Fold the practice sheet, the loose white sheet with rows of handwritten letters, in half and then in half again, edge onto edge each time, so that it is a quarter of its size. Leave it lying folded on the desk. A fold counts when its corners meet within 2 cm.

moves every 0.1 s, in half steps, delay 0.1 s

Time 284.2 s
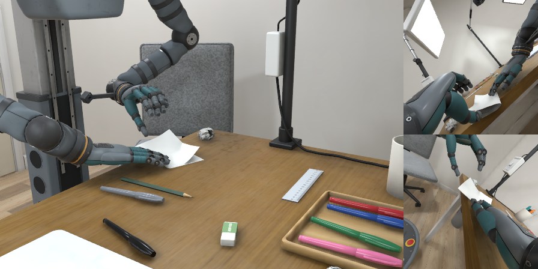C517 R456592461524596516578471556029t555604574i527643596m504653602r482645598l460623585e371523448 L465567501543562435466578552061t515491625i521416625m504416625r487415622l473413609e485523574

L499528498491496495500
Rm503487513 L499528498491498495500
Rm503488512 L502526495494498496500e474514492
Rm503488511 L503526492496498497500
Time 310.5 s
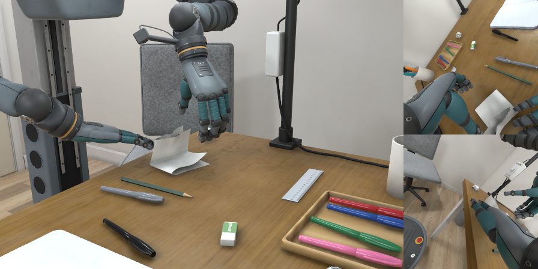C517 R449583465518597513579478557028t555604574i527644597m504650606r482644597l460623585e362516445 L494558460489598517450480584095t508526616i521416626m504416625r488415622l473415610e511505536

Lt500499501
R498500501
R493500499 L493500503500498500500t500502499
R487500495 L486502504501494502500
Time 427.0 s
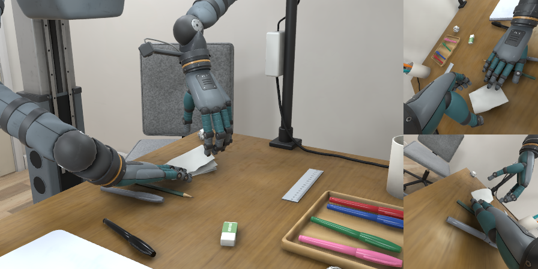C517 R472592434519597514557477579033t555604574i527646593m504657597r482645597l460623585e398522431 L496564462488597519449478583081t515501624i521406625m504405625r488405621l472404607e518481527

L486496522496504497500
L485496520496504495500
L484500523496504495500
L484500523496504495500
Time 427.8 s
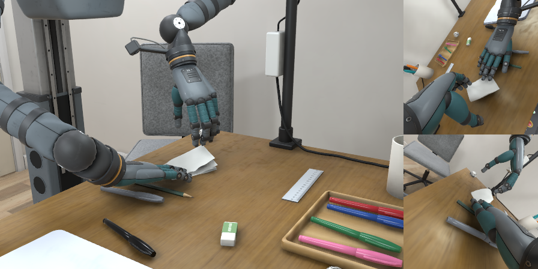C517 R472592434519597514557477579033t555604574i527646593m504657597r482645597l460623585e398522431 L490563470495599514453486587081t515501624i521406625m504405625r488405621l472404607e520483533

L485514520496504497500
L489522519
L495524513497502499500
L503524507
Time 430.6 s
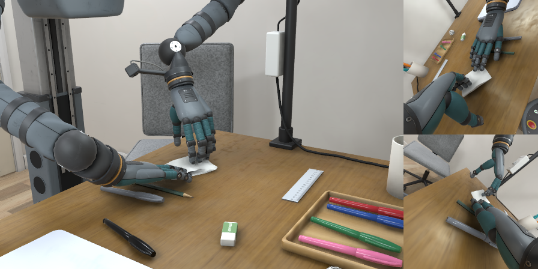C517 R472592434519597514557477579033t555604574i527646593m504657597r482645597l460623585e398522431 L488575476498600509456491590081t515501624i521406625m504405625r488405621l472404607e518491537

L500480504
L500482509
L499486512
R496508502 L498492514
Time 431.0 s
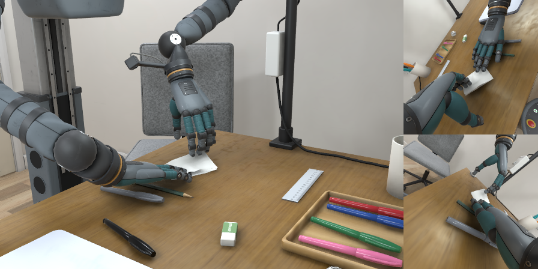C517 R472592434519597514557477579033t555604574i527646593m504657597r482645597l460623585e398522431 L488571477498600509456491589081t515501624i521406625m504405625r488405621l472404607e519489538

L497496517
L497498517
L499500512
hold
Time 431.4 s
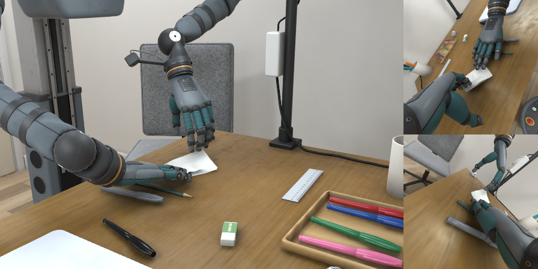C517 R472592434519597514557477579033t555604574i527646593m504657597r482645597l460623585e398522431 L488570480498600509456491590081t515501624i521406625m504405625r488405621l472404607e519488541

hold
hold
L497504504
L496508506
L498510505
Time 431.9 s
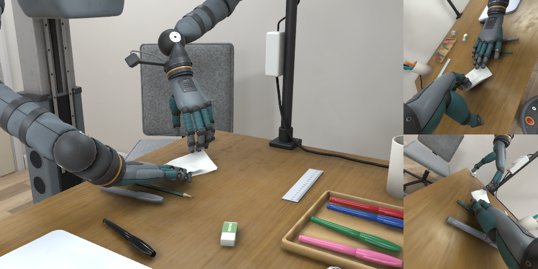C517 R472592434519597514557477579033t555604574i527646593m504657597r482645597l460623585e398522431 L488571481498600509456490589081t515501624i521406625m504405625r488405621l472404607e519488541

L500512504
L500514504
L502514504
L504514503
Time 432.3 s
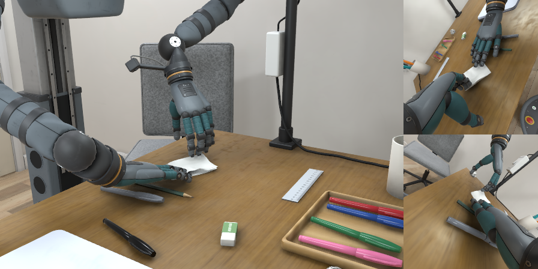C517 R472592434519597514557477579033t555604574i527646593m504657597r482645597l460623585e398522431 L488574481498600510456490589081t515501624i521406625m504405625r488405621l472404607e519490542

L501514502
L499514503
L499516503e499502489
hold
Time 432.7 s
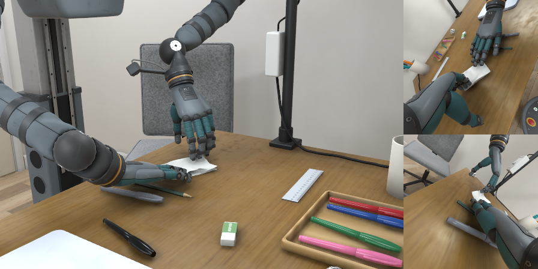C517 R472592434519597514557477579033t555604574i527646593m504657597r482645597l460623585e398522431 L489576481498600508456492590080t515501624i521406625m504407625r488405621l472404607e518492542

hold
hold
hold
L501512506506500504500i501500501m500497502
L502514508509500505500m500496502
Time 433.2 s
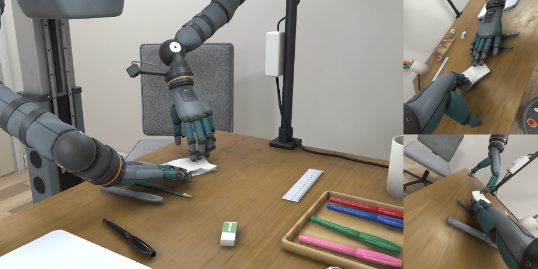C517 R472592434519597514557477579033t555604574i527646593m504657597r482645597l460623585e398522431 L489576481499600508456492590080t515501624i521406625m504408625r488405621l472404607e518492541

hold
L500510509m499495501
L501508506m499495500
R498508501 L501508506m499495500
L501508506505498502500m499495500
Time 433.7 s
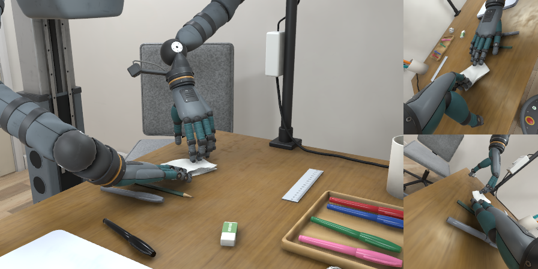C517 R472592434519597514557477579033t555604574i527647593m504657597r482645597l460623585e398522431 L489576481497599510457490590080t515501624i521405626m505407626r488405621l472404607e518491541

Lm499495500
Li500501500
hold
Li499501500
Li499502500
hold
L501502506
L501496506
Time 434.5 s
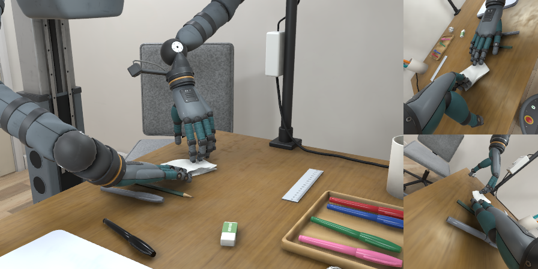C517 R472592434519597514557477579033t555604574i527647593m504657597r482645597l460623585e399522431 L489576481497599510456489589081t515501624i521405625m504405625r488405621l472404607e519491541

L502488504
L501484502i500502500m499499500
L496482500m500501499
L490484498i500499500m500503500
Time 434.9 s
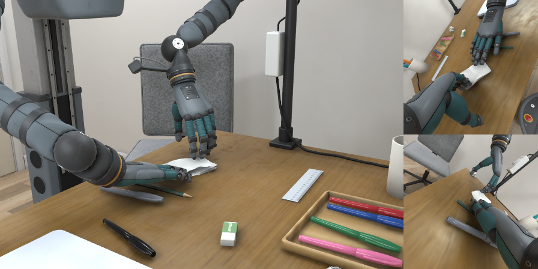C517 R472592434519597514557477579033t555604574i527647593m504657597r482645597l460623585e398522431 L489574481496599512456488589082t515501624i521407625m503402626r488405621l472404607e519489541

L489488496m501503500
L487492495
L481494491
L478498491
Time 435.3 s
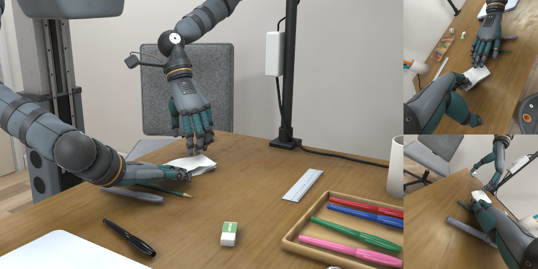C517 R472592434519597514557477579033t555604574i527647593m504657597r482645597l460623585e398522431 L487572481496599512456488589081t515501624i521406625m504405626r488405621l472404607e519489539

L479500492
L481502493
L486508493e494506483
L491514495
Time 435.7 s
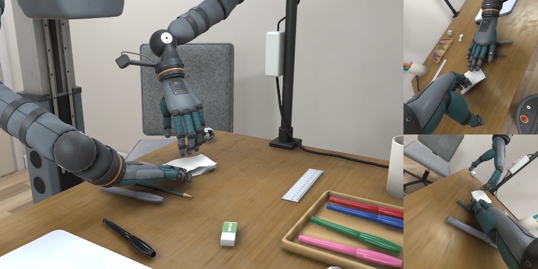C517 R472592434519597514557477579033t555604574i527647593m504657597r482645597l460623585e398522431 L483571479496599512456487589081t515501624i521406625m504405626r488405621l472404607e518491536

L494518501
L497518504
L499516503
L499516503
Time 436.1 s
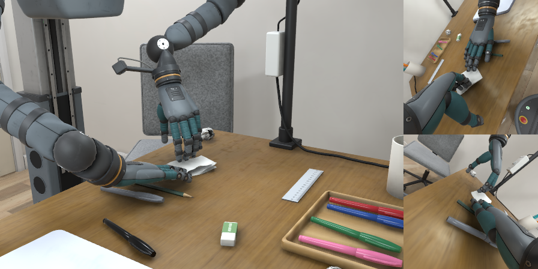C517 R472592434519597514557477579033t555604574i527647593m504657597r482645597l460623585e398522431 L481574478496599512456487589081t515501624i521405625m504405625r488405621l472404607e517493534

L499514503i501500500m500499500
hold
Li501500500
L498508505m500497500
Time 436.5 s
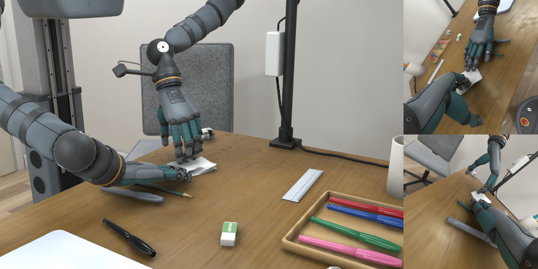C517 R472592434519597514557477579033t555604574i527647593m504657597r482645597l460623585e399522431 L481576477497599511456489589080t515501624i521406625m504408625r488405621l472404607e516494534

hold
L498506505m500496500
L497510508m500496501
L498512510500502500500
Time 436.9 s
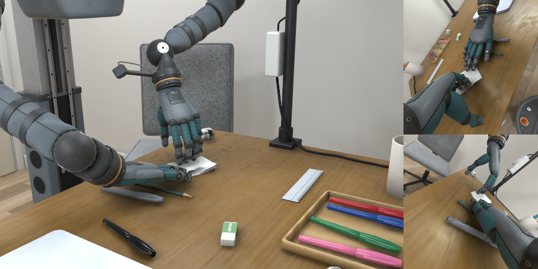C517 R472592434519597514557477579033t555604574i527647593m504657597r482645597l460623585e399522431 L481576477497599511456489589080t515501624i521405625m504407625r488405621l472404607e516494534

Lm500496501
L499506507
Li501502501
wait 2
Li501503500
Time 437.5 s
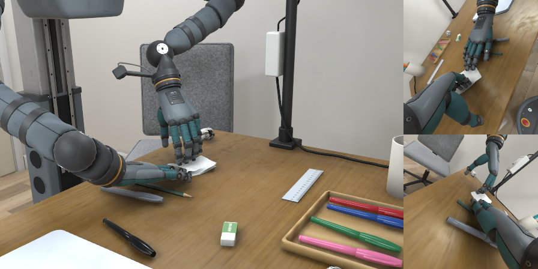C517 R472592434519597514557477579033t555604574i527647593m504657597r482645597l460623585e399522431 L481577478498600510456490590081t515501624i521404626m504406625r488405621l472404607e516495535

L500504504m499497501
L500498504
L499492503i500503501
L501488502
L498484501i499499500
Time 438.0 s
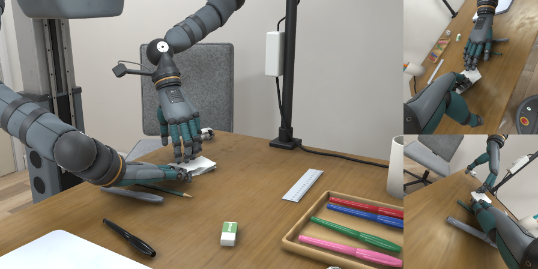C517 R472592434519597514557477579033t555604574i527647593m504657597r482645597l460623585e399522431 L481576478497599511457489589081t515501624i522407626m504403626r488405621l472404607e516494535

L496484500m500502499
L491486495
L486490493
L483494492
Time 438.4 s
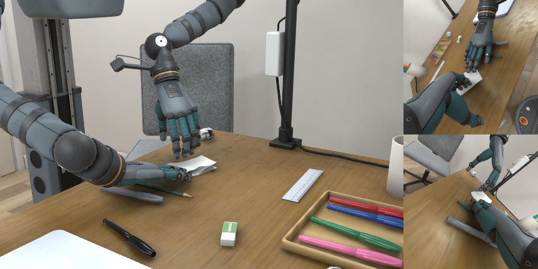C517 R472592434519597514557477579033t555604574i527647593m504657597r482645597l460623585e398522431 L480572477497599511457489589081t515501624i521406626m504405625r488405621l472404607e517493534

L482498491
L482500491
L481500493
L484502494e493502481
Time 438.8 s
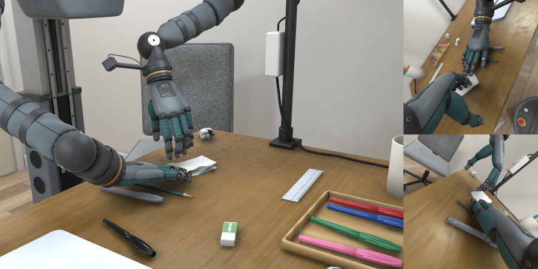C517 R472592434519597514557477579033t555604574i527647593m504657597r482645597l460623585e398522431 L476572475497599511457489589081t515501624i521406626m504405625r488405621l472404607e515494531

L487508495
L492512497
L494514501
L499514503
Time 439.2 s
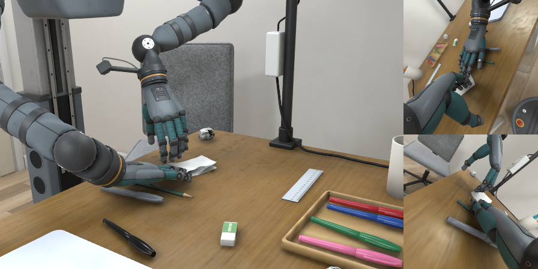C517 R472592434519597514557477579033t555604574i527647593m504657597r482645597l460623585e398522431 L474574474497599511457489589081t515501624i521406626m504405625r488405621l472404607e514496528

L499514503
L499512503
hold
hold
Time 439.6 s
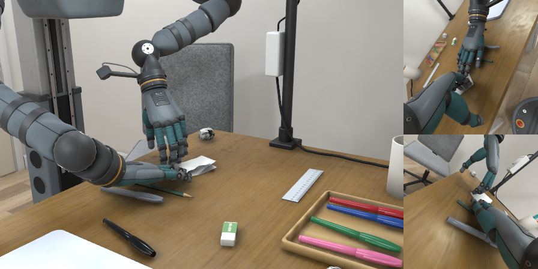C517 R472592434519597514557477579033t555604574i527647593m504657597r482645597l460623585e398522431 L473576474497599511457489589080t515501624i521406626m504406625r488405621l472404607e513498528

hold
L499502503m501500501
L499506503
L499508503
Lm501499500
L497508504m501498500
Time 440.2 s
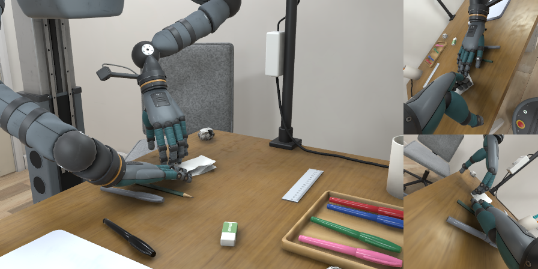C517 R472592434519597514557477579033t555604574i527647593m504657597r482645597l460623585e398522431 L474577473497599510457490589079t515501624i521407626m504407625r488405621l472404607e512498528

Li500498499
hold
Lm501497501
Li500498500
L498502505
L499492503i500498500m501496501
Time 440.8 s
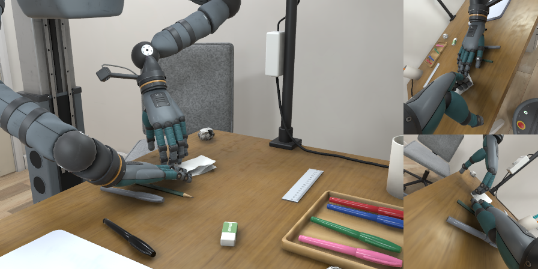C517 R472592434519597514557477579033t555604574i527647593m504657597r482645597l460623585e399522431 L474577473498599510456490589080t515501624i521406625m504407625r488405621l472404607e512498528

L501482502
L504476503i500501500
L510474507m500501499
L518474509m499502499
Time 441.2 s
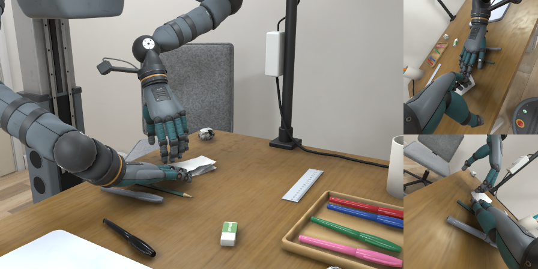C517 R472592433519597514557477579033t555604574i527647593m504657597r482645597l460623585e399522431 L474574474497599511457489589082t515501624i521405625m505403626r488405621l472404607e514496529

L523476511
L526482512
L526488512
L528492513e513476518
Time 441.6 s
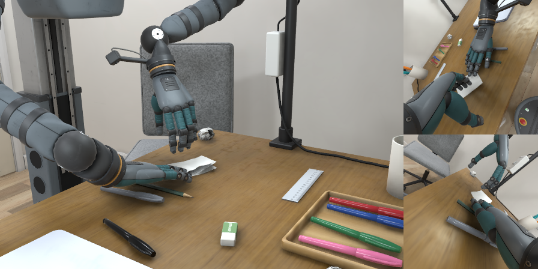C517 R472592434519597514557477579033t555604574i527647593m504657597r482645597l460623585e398522431 L479568476497599511457489589081t515501624i521406625m504405625r488405621l472404607e517492533

L529494515
L528494513
L528496513
L526498512
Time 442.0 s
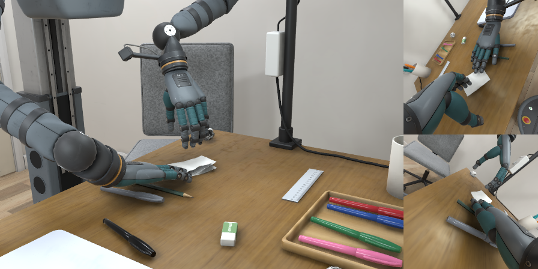C517 R472592434519597514557477579033t555604574i527647593m504657597r482645597l460623585e398522431 L486567478497599511457489589081t515501624i521406625m504405625r488405621l472404607e519487538

L520498510
L511498506
hold
hold
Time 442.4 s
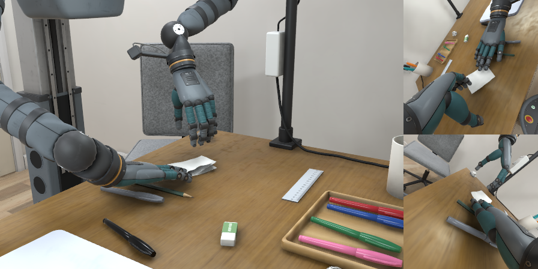C517 R472592434519597514557477579033t555604574i527647593m504657597r482645597l460623585e398522431 L489567480497599511457489589081t515501624i521406625m504405625r488405621l472404607e520485541

R499492503
R499478503
R499474503
R499474503
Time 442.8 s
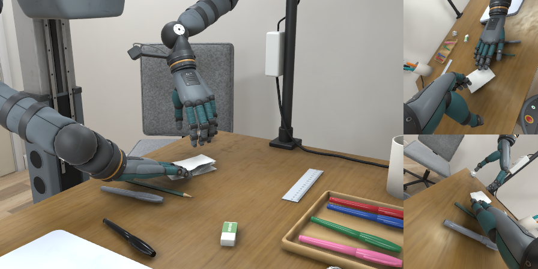C517 R472590433518598513558479579030t555604574i527644596m504654601r482645598l460623585e397522430 L490567480497599511457489589081t515501624i521406625m504405625r488405621l472404607e520485541

R496476500
R494476496
R499500503
hold
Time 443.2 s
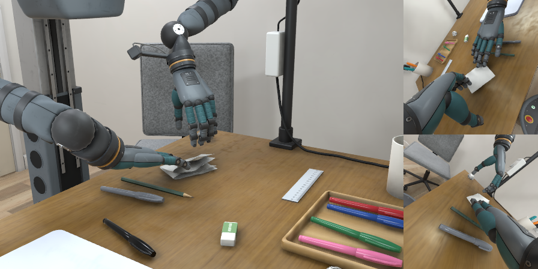C517 R471585433518598512558480579030t555604574i527644597m504654602r482645598l460623585e394520428 L489567480497599511457489589081t515501624i521406625m504405625r488405621l472404607e520485541

hold
hold
hold
R500488500
R500476500
